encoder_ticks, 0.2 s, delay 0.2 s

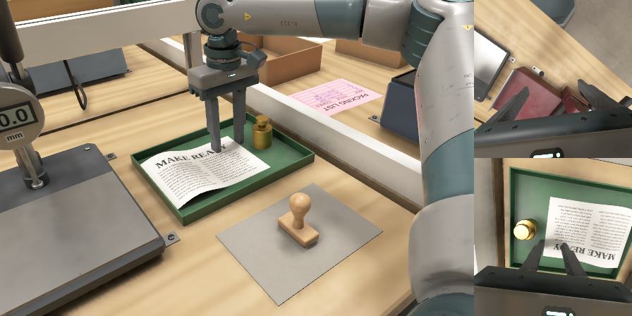R joints 34 110 -36 92 -74 88 -144, 353 -736 16, 1 1 -100, 71 71 1, 46. L joints 124 -19 -121 15 138 -111 34, 678 -79 245, 0 0 -100, 0 100 0, 128. Torso joints 519. Camera 214 -121 409, 16 -81 -57, -98 -17 -3
2438,3297,1637,3100,1211,3055,407,46,3457,1834,671,2214,3622,782,2432,128,519

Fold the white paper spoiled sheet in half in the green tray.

2437,3296,1635,3098,1211,3055,405,38,3455,1831,670,2207,3622,779,2429,128,519
